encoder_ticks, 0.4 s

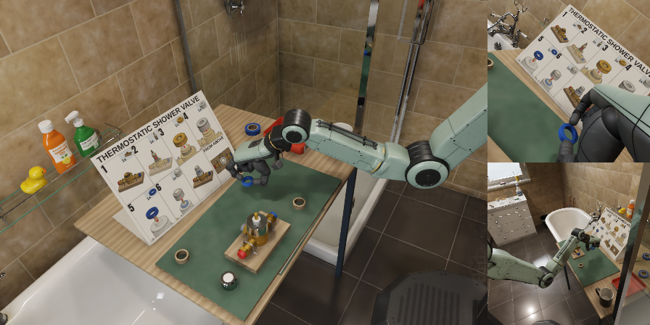R joints -14 23 91 -9 -74 14, 728 153 915, 8 1 -100, 100 0 8, 17, tips 22 31 128, 23 80 131, 8 54 76, -14 51 67. Torso joints 669. Camera 342 872 1691, 36 -67 -65, -91 -41 -9
1885,2314,3085,1943,1209,2206,17,22,31,128,23,80,131,8,54,76,-14,51,67,669

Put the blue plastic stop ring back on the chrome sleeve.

1874,2327,3156,1943,1141,2208,2,22,33,127,24,76,129,8,54,76,-14,51,67,669
